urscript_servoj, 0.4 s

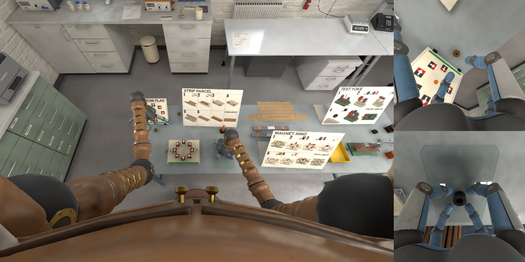R joints -63 -11 45 89 8 -81 154, 470 -191 27, 0 0 -100, -73 -68 -1, 51, tips 0 -36 179, 35 0 179, 0 35 179, -35 0 179. L joints -9 16 22 78 -6 -93 -13, 646 323 134, 0 0 -100, -100 0 0, 45, tips 0 32 178, 146 0 158, 0 -32 179, -146 0 157. Torso joints 741. Base. Head 0 63. Camera 99 0 1105, 45 0 -89, 0 -100 0
servoj([-1.0979, -0.1944, 0.7846, 1.5542, 0.1399, -1.4084, 2.6909]) # right
rq_move(188) # right
set_thumb([0.000, -0.036, 0.179]) # right
set_index([0.035, 0.000, 0.179]) # right
set_middle([0.000, 0.035, 0.179]) # right
set_ring([-0.035, 0.000, 0.179]) # right
servoj([-0.1525, 0.2729, 0.3889, 1.3699, -0.1030, -1.6215, -0.2273]) # left
rq_move(197) # left
set_thumb([0.000, 0.032, 0.178]) # left
set_index([0.146, 0.000, 0.158]) # left
set_middle([0.000, -0.032, 0.179]) # left
set_ring([-0.146, 0.000, 0.157]) # left
set_torso([0.741])
set_base([0.000, 0.000, 0.0000])
set_head([-0.0011, 1.1003])

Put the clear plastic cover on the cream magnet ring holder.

servoj([-1.0975, -0.1931, 0.7843, 1.5496, 0.1385, -1.4043, 2.6905]) # right
set_middle([0.000, 0.036, 0.179]) # right
set_index([0.145, 0.000, 0.158]) # left
set_ring([-0.146, 0.000, 0.158]) # left
set_base([0.000, 0.000, -0.0006])
